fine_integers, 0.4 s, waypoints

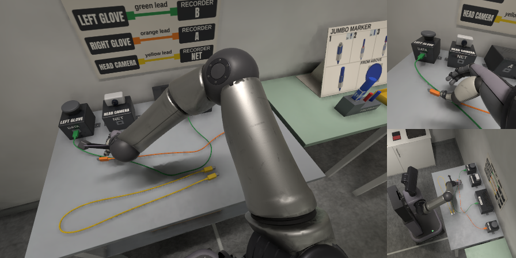R 546 72 74, 23 58 -78, 90 -43 -5, 24, tips 12 21 105, 20 57 105, 5 57 105, -8 34 55. Base. Head -26 50. Camera 120 -35 568, 58 -29 -76, -44 -90 0
54553,7211,7352,-22465,-13926,-7426,2353,1249,2129,10450,2003,5746,10514,525,5738,10527,-830,3372,5541,0,0,0,-4586,8669

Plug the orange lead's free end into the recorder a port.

55579,9441,1529,-22224,-15477,-7018,2386,1206,2096,10463,2006,5708,10578,522,5724,10524,-828,3379,5470,-1,-2,1,-4581,8668
